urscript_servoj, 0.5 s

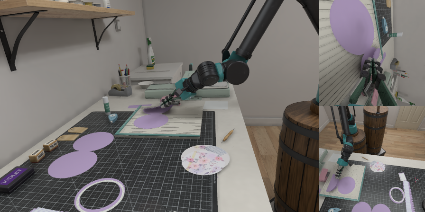R joints -62 35 149 -39 47 -24, 665 553 60, 73 38 -57, 61 1 79, 1. Camera -149 1057 395, 81 -48 -34, -53 -84 -9
servoj([-1.0748, 0.6162, 2.5922, -0.6794, 0.8233, -0.4193])
rq_move(253)

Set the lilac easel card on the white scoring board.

servoj([-1.0755, 0.6173, 2.5924, -0.6758, 0.8278, -0.4216])
rq_move(197)
